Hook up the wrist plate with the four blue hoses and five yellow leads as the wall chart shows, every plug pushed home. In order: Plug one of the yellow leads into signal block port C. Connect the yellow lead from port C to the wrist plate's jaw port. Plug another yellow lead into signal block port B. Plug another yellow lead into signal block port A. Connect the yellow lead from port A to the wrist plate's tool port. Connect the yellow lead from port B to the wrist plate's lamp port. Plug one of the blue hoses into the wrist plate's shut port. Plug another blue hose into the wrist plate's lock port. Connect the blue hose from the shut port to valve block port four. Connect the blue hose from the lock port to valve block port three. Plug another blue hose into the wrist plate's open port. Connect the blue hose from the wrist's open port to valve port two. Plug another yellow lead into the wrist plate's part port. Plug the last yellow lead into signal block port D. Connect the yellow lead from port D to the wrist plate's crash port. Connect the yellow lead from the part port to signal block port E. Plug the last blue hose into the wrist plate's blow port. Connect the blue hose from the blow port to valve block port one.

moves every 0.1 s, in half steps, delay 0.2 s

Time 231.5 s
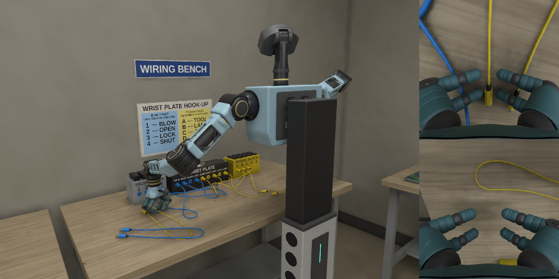C511 R628613641504600493417500444034t519475610i519525609m481526610r481475609e670499626 L436643557506600495433500426020t519518609i519482609m481482609r481518609e474565499

hold
Lt500495500i500505500m500505501r500496501
hold
Lt500495500i500505500r500496501
Lt500495500i500505501m500504501r500496501
Lt500495500i500505501m500500501r500500501
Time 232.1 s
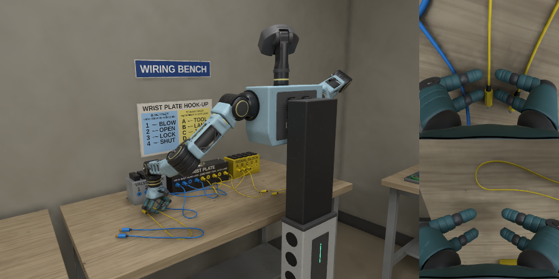C511 R628613641504600493417500444034t519475610i519525609m481526610r481475609e670499626 L436643557505600495433500426016t519516609i519483609m481484608r481516608e474565499

Lt500495500i500505500m500499500r500501500
Lt500495500i500505500r500501500
Lt500495499i500506499
Lt500495500i500505500
Lt500494499i500506499
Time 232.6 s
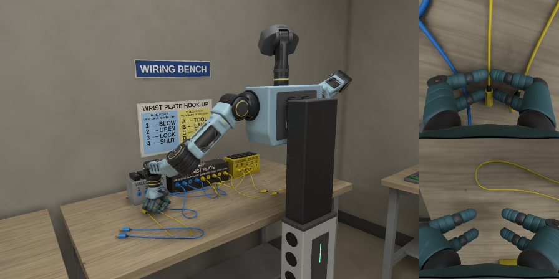C511 R628613641504600493417500444034t519475610i519525609m481526610r481475609e670499626 L436643557505600496433500426000t519507609i519491609m481487608r481513608e474565499

Lt500498498i500504497m500502500r500498500
Lt500494494i500509492m500508496r500492496
Lt500491492i500514488m500513492r500488492
Lt500490491i500515487m500513491r500487491
hold
